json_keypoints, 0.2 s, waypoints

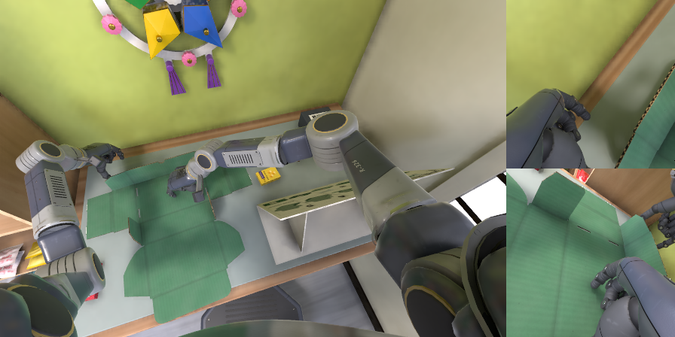R 448 180 865, 0 0 -100, 11 99 0, 49, tips 15 3 124, 15 91 125, 6 44 74, -10 40 66, -21 39 59. L 563 420 897, -1 -3 -100, -98 20 0, 49, tips 15 -3 124, 15 -90 125, 6 -44 74, -10 -40 66, -21 -39 60. Base. Head -6 57. Camera 100 -6 1538, 54 -5 -84, -10 -99 0
{"right": {"points": [447.4, 180.0, 985.4, 443.7, 146.2, 865.3, 451.4, 214.5, 865.5], "thumb": [14.9, 3.4, 124.1], "index": [15.2, 90.6, 125.1], "middle": [6.1, 43.7, 74.3], "ring": [-9.7, 40.3, 66.3], "little": [-21.2, 39.0, 59.3]}, "left": {"points": [563.6, 424.2, 1017.3, 528.9, 427.1, 897.4, 596.5, 412.9, 897.4], "thumb": [14.7, -3.0, 124.5], "index": [14.6, -90.5, 125.0], "middle": [6.3, -43.5, 74.4], "ring": [-9.7, -40.4, 66.0], "little": [-21.1, -39.1, 59.5]}, "base": [0.0, 0.0, 0.000], "head": [-0.100, 0.999]}

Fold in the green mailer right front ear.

{"right": {"points": [445.3, 175.9, 966.9, 441.4, 139.5, 847.2, 449.4, 210.3, 846.7], "thumb": [17.7, 1.8, 124.5], "index": [14.1, 92.2, 125.1], "middle": [6.0, 43.9, 73.6], "little": [-21.0, 39.0, 59.5]}, "left": {"points": [541.1, 413.4, 1020.6, 506.8, 418.7, 900.7, 572.6, 398.4, 900.7], "thumb": [14.6, -2.8, 124.5], "index": [14.7, -90.4, 125.1], "middle": [6.3, -44.0, 74.3], "ring": [-9.7, -40.3, 66.4], "little": [-21.0, -39.1, 59.9]}, "base": [-0.2, -0.1, 0.000]}
